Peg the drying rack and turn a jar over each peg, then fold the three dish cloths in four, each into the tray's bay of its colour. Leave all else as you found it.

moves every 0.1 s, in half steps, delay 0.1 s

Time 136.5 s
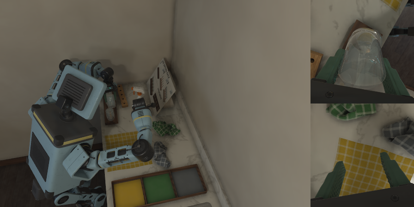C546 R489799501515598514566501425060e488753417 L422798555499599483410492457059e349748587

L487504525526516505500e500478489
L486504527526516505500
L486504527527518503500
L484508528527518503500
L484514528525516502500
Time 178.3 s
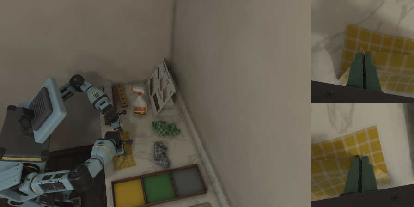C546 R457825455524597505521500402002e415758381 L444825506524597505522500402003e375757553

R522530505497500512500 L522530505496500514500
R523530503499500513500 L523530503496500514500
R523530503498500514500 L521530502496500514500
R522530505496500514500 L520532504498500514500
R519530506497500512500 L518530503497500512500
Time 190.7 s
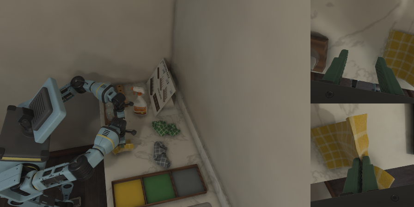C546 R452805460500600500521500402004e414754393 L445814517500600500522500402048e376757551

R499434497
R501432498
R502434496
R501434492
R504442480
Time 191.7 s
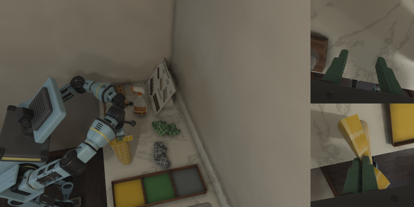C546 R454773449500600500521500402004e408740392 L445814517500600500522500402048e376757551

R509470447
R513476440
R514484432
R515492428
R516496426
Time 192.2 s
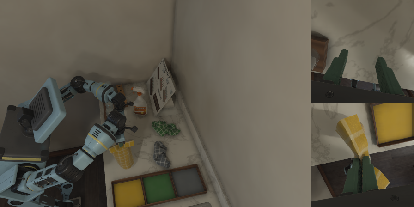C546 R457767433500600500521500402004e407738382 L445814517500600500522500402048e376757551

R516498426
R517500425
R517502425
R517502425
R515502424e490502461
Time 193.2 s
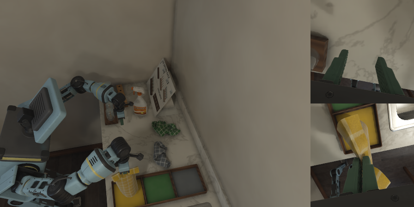C546 R466766392500600500522500402004e403742359 L445814517500600500522500402048e376757551

R508500462
R509498465
R508498466
R505500478
hold
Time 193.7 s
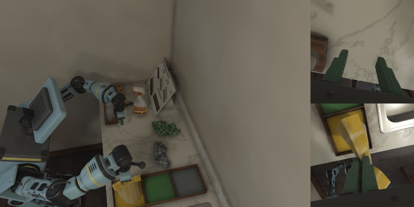C546 R468766382500600500522500402004e403743356 L445814517500600500522500402048e376757551

hold
hold
hold
hold
hold
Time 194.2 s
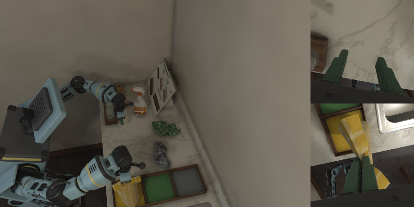C546 R468766382500600499522500402004e403743356 L445814517500600500522500402048e376757551

hold
hold
hold
hold
hold
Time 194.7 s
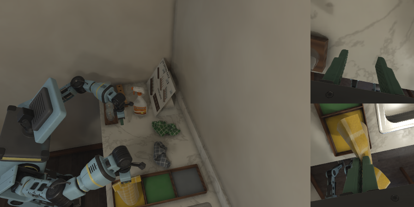C546 R468766382500600500522500402004e403743356 L445814517500600500522500402048e376757551

hold
hold
hold
hold
hold
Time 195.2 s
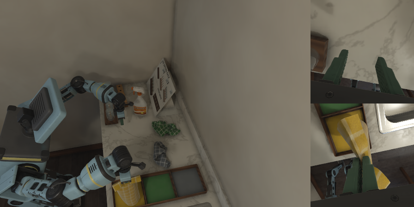C546 R468766382500600500522500402004e403743356 L445814517500600500522500402048e376757551

hold
hold
hold
hold
hold
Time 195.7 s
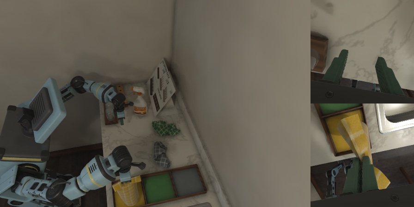C546 R468766382500600500522500402004e403743356 L445814517500600500522500402048e376757551

hold
hold
hold
hold
hold
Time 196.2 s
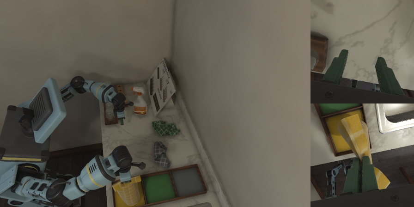C546 R468766382500600500522500402004e403743356 L445814517500600500522500402048e376757551

hold
hold
hold
hold
hold
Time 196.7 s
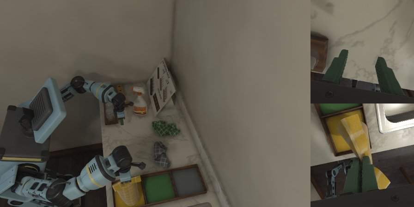C546 R468766382500600500522500402004e403743356 L445814517500600500522500402048e376757551

hold
hold
hold
R503500484
R503502467
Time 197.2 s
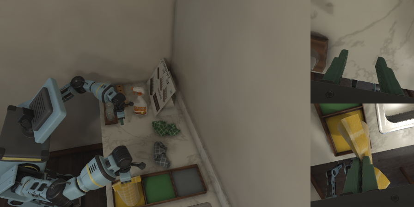C546 R468766382500600499522499402004e403743356 L445814517500600500522500402048e376757551

R503504458
R502504460
R502504460500500500500
R504506460
R504512465
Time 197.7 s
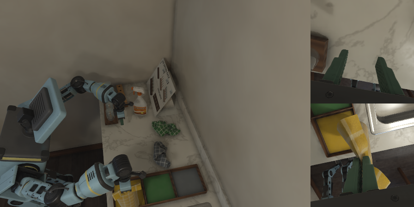C546 R469767371500600500522500402004e402744352 L445814517500600500522500402048e376757551

R504518469
R502524481
R501528494
R500530500
R499532502
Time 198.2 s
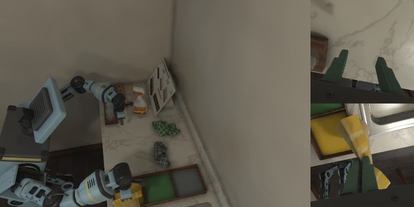C546 R470774365500600500522500402004e401748347 L445814517500600500522500402048e376757551

R499532506e496508485
R497532512
R496528520
R493528525
R495524528
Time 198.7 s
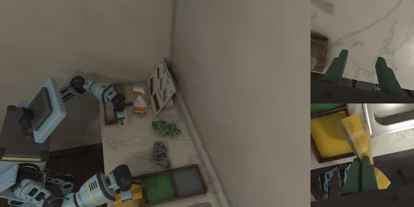C546 R469782369500600500522500402004e400750344 L445814517500600500522500402048e376757551

R495524528502500501500
R496524531
R495526533
R494530534
R494532534
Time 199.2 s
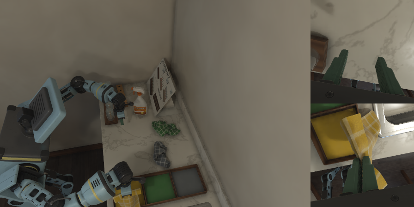C546 R467790378500600500522500402004e401753343 L445814517500600500522500402048e376757551

R494532534
R494532534
R494532534
R493532536
R491532535
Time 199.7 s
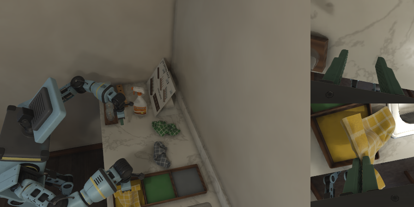C546 R466798387500600500522500402004e403756344 L445814517500600500522500402048e376757551

R491532535e507502509
R493532536
R495530537
R495530537
R492530534
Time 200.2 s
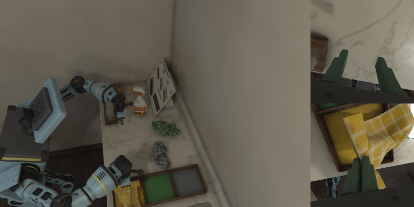C546 R464807397500600500522500402004e405757347 L445814517500600500522500402048e376757551

R496520520
hold
hold
hold
hold
hold
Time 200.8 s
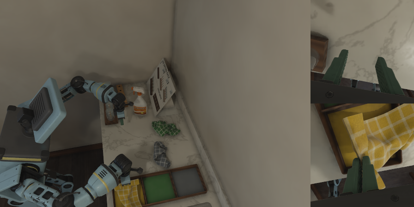C546 R463810400500600500522500402004e406759348 L445814517500600500522500402048e376757551

R496500514
R493502525
R493500532
R494498530
R494498530
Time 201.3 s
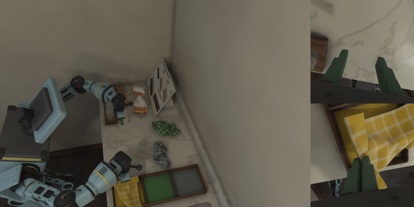C546 R462810405500600500522500402004e407758350 L445814517500600500522500402048e376757551

R493500532
R493500532
R493500532
R493500532
R494502530
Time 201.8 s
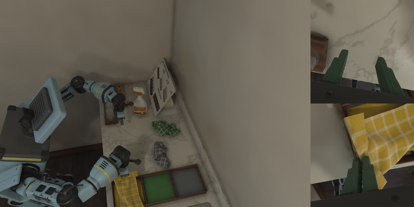C546 R460810414500600500522500402004e409758355 L445814517500600500522500402048e376757551

R497502518
R498500506
hold
hold
hold
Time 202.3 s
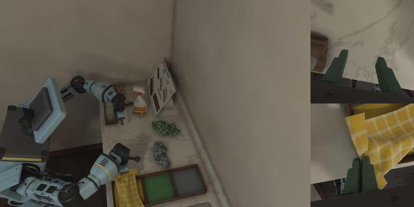C546 R459810417500600500522500402004e410757358 L445814517500600500522500402048e376757551

hold
R502512501
R504526502e503504503
R504532502498500499500
R501530503
R498530506
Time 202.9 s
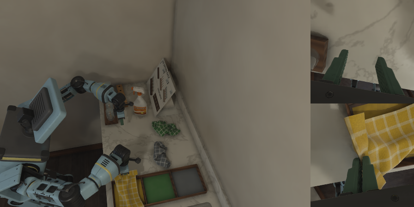C546 R460815417500600500522500402004e411758358 L445814517500600500522500402048e376757551

R498528510
R496518514
R494508519
R495502522
R495502522
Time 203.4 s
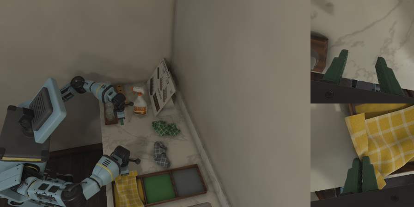C546 R459820420500600500522500402004e412761360 L445814517500600500522500402048e376757551

R496502520
R496500520
R497500512
R498500504
hold
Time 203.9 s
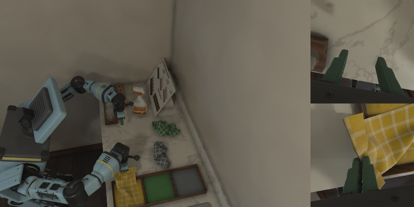C546 R458821425500600500522500402004e413761363 L445814517500600500522500402048e376757551

hold
hold
hold
R504496486
R507492473
R510492465
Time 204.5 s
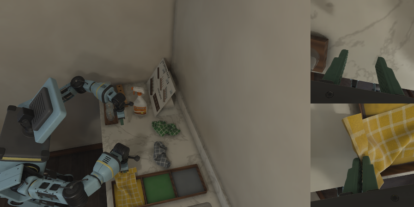C546 R458820423500600500522500402004e413761362 L445814517500600500522500402048e376757551

R510496465
R510504465
R510510467
R508516466
R508518466
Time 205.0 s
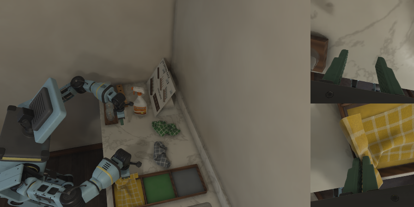C546 R461821414500600500522500402004e411762356 L445814517500600500522500402048e376757551

R508518466
R508518466e493504482
R507520468
R506520470
R505524472
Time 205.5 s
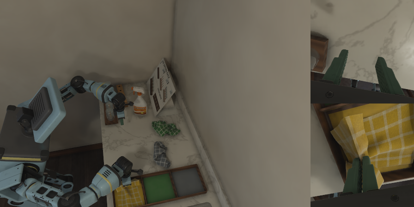C546 R463826405500600500522500402004e409764351 L445814517500600500522500402048e376757551

R507520473
R507522475
R505522474
R505522474
R506522476
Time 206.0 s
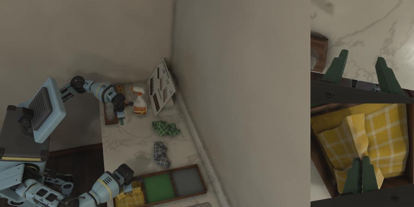C546 R465832398500600500522500402004e408767347 L445814517500600500522500402048e376757551

R505524478
R504524480
R503522484
R502520490
R501518494
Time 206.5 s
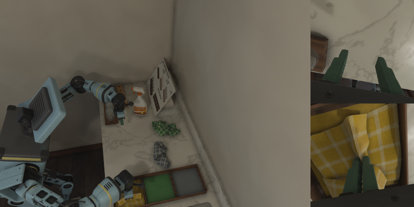C546 R466838393500600500522500402004e407770344 L445814517500600500522500402048e376757551

R500516496
hold
R500506500
hold
hold
R501504494500500500514
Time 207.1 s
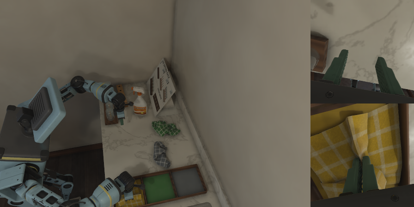C546 R466840392500600500522500402004e407772344 L445814517500600500522500402048e376757551

R499504491500500500511
R501502492
R503498493500500500505
R503498493
R503498493500500500514
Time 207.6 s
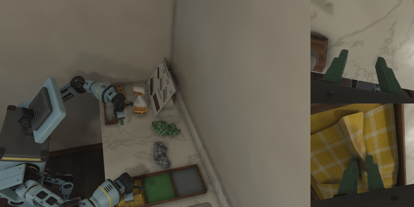C546 R466841390500600500522500402016e407772343 L445814517500600500522500402048e376757551

R503498493
R501500492500500500507
R501500494
R501500494500500500507
R501500492
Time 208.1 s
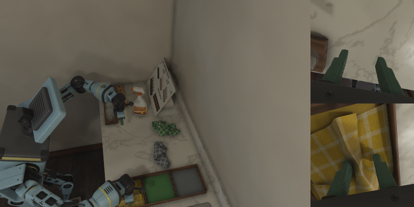C546 R467841388500600500522500402037e406772342 L445814517500600500522500402048e376757551

R501500492
hold
hold
hold
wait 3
R500488500
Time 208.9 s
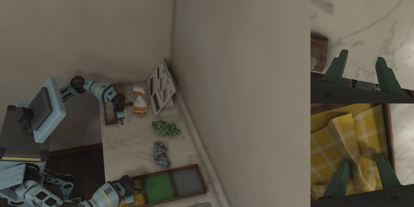C546 R467841387500600500522500402044e406772342 L445814517500600500522500402048e376757551

R500474500
R500468500e497478501
R499468502e496478500
R503464508502500496500e494482498
R505460513501500492500e494486498
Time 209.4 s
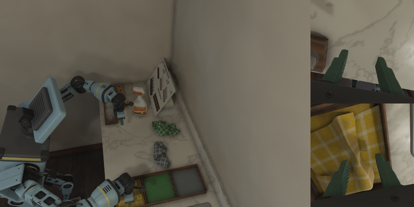C546 R467833387501600500522500402044e405769342 L445814517500600500522500402048e376757551

R508458521502500486500
R513454531505500478500
R512454538507500475500
R512454538507500475500
R512454538507500475500
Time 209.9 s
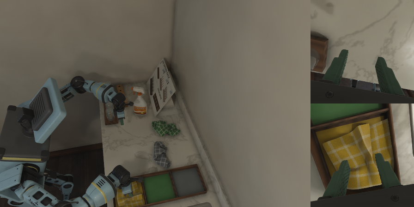C546 R470821395518598504522500402044e403764340 L445814517500600500522500402048e376757551

R514454539505500474500
R513456540505500474500
R513456540506500476500
R507472525504500485500
hold
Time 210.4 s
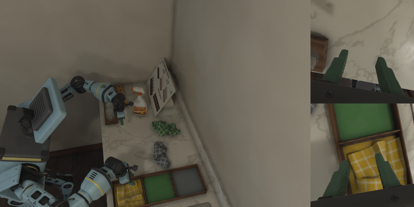C546 R473809405540591509522500402044e402760340 L445814517500600500522500402048e376757551

R501500498
hold
hold
hold
R502524490496500514496
R505548478493500525492e517510520
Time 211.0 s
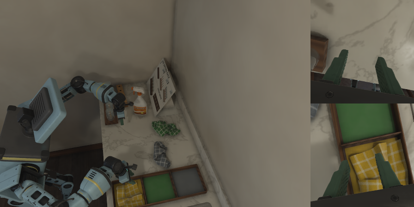C546 R473809406541591509522500402044e402760340 L445814517500600500522500402048e376757551

R507560475494500530500e518512523
R506558476494500530496
R502560475493500532500
R501556477494500530500
R500554480493500525500
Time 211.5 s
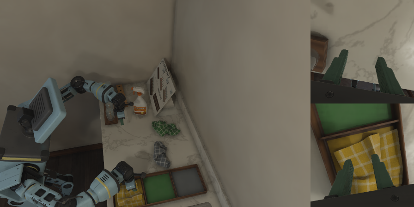C546 R474824399515599503522500402032e407765347 L445814517500600500522500402048e376757551

R499548487496500520500
R501540494498500510500
R501534498498500504503
R501528498
R501524498500500500495
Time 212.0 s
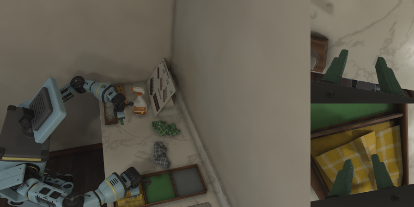C546 R474836396500600500522500402034e411771353 L445814517500600500522500402048e376757551

R501520498
R500514500
R500508500
R500508500
hold
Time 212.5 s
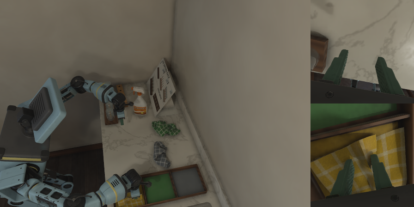C546 R475841396500600500522500402029e412773353 L445814517500600500522500402048e376757551

hold
hold
R500502500
R500504500
R500506500
R500508500
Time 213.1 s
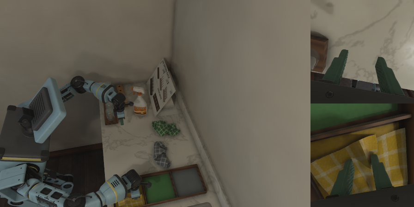C546 R475842396500600500522500402029e412774353 L445814517500600500522500402048e376757551

hold
hold
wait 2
R500502500
R500504500
hold
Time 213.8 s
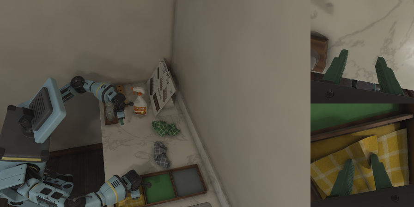C546 R475843396500600500522500402029e412774353 L445814517500600500522500402048e376757551

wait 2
R502502496500500500505
R501502494500500500510
R501500494
R502500494500500500505
R502500494
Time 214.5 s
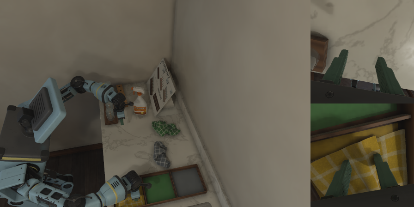C546 R475843395500600500522500402039e412774352 L445814517500600500522500402048e376757551

R501502494500500500505
R501502494
R502502496500500500505
R502500494
R501500494500500500505
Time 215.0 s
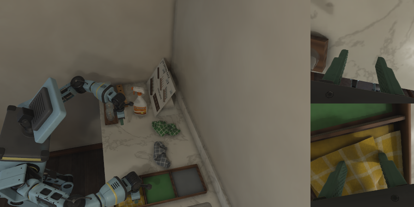C546 R475843393500600500522500402054e411774352 L445814517500600500522500402048e376757551

R501502494
R501502494
hold
hold
hold
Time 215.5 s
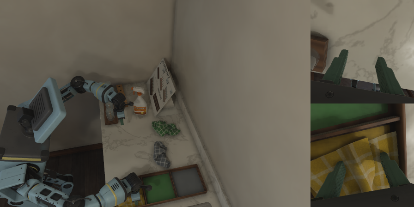C546 R475843392500600501522500402059e411774351 L445814517500600500522500402048e376757551

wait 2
R501486498
R501472498497500501497
R501466503
R499470508500500500481
R497480516
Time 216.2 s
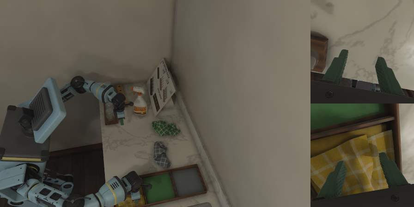C546 R475839392500600499522500402056e411773351 L445814517500600500522500402048e376757551

R494490524500500500477e505488513
R495496528e506490516
R495498528500500500484e505496513
R493506525e502498510
R495510522e504500510
